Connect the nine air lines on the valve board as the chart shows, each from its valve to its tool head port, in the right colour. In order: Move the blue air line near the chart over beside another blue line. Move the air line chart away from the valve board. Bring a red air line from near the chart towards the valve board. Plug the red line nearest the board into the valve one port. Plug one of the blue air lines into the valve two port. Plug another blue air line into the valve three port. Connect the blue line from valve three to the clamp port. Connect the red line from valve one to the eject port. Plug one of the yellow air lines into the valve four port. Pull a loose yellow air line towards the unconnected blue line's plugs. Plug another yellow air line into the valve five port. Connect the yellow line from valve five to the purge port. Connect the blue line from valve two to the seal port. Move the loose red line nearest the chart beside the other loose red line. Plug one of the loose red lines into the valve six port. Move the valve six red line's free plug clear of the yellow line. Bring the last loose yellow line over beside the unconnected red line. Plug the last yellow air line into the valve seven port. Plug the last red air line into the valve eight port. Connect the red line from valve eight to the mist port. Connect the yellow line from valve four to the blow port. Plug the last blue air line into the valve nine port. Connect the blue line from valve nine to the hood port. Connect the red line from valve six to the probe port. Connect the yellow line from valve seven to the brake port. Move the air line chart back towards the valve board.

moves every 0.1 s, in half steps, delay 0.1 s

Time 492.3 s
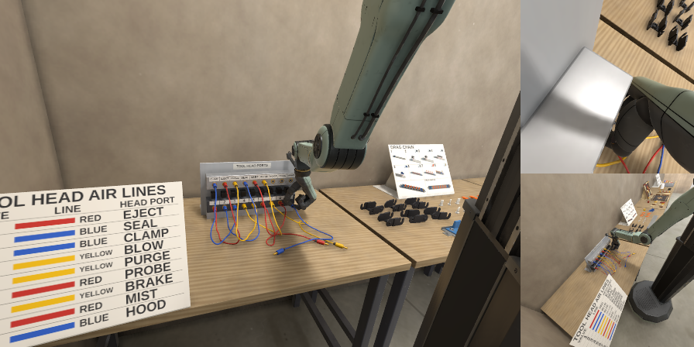C519 R538612472450587495585550520001t523541629i525568631m508554576r486551567e545526381

R499496506
R497498507502502501500
R497500505t499505498i501494496
R497500505
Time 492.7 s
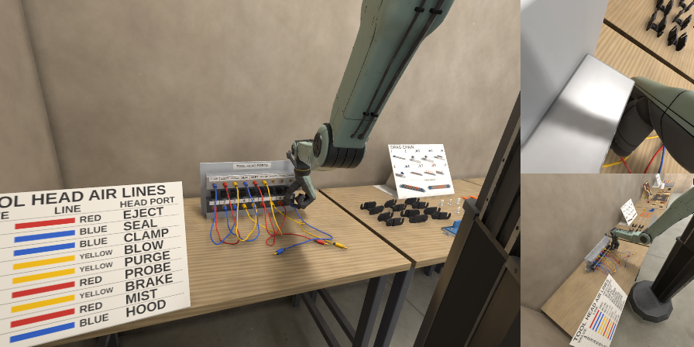C519 R538612473450587496585550519001t523541629i525568631m508554576r486551567e545526382

R497500505
R499500502
hold
hold
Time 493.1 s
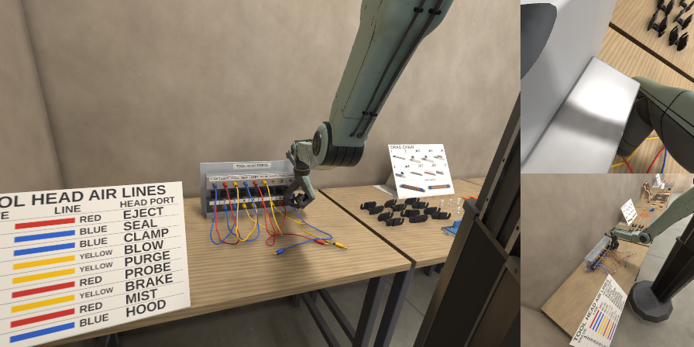C519 R538612474450586497585550519001t522541629i525568630m508554576r486551567e545525383

R498498504t501507497i501493496m500500501r500500501
R497498505500498500500t502513494i502487493m500499502r501500502
R497498507t503519490i504482489
R497500507m499500500
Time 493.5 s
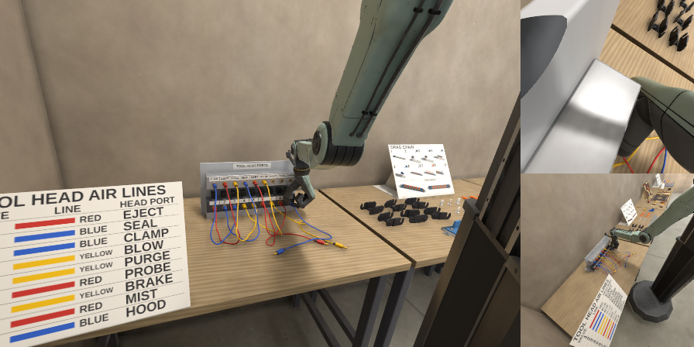C519 R537611474450586496585550519000t522542629i525568630m508554576r486551568e545525383

R494498508502498501500t503519490i504481488m500501499r500500499
R493498510
R495498511
R493498510
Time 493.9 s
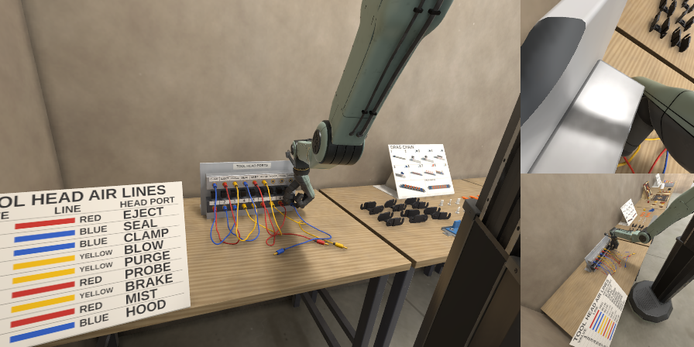C519 R537612475449586496584550520000t522544628i525568630m508554576r487551568e545524384

R493496510
R492496512
R491496514
R490496515
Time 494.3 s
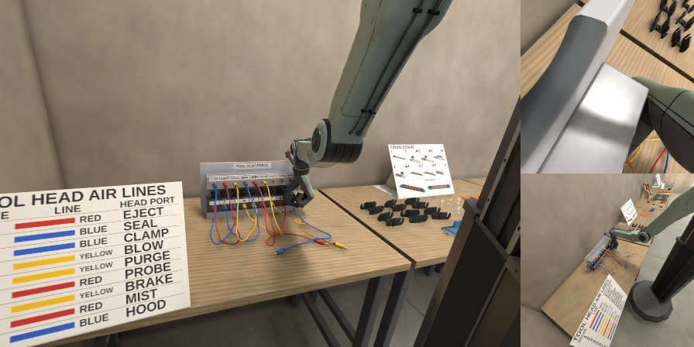C519 R537612476449586496584550520000t521544628i525569630m508554576r487551568e545523385

R491496518
R491496518
hold
R491496514
